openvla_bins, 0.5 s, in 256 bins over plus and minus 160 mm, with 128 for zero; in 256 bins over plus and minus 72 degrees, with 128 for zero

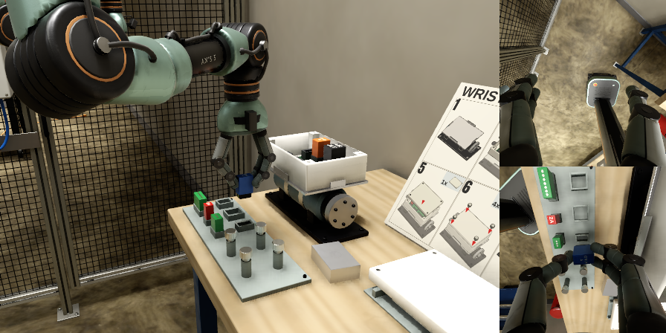R -10 23 760, 2 94 35, 92 -15 37, 21, tips 0 -19 145, 12 19 147, -12 18 146. L -382 -291 1221, 1 94 34, 80 20 -57, 126, tips 0 75 145, 12 -74 147, -12 -74 147. Base. Camera 384, -1 -94 -34

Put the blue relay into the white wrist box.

143 73 130 129 130 127 12 128 128 128 128 128 128 128 128 128 128 128 128 128 128 128 255 128 128 128 128 128 128 128 128 128 128 128 128
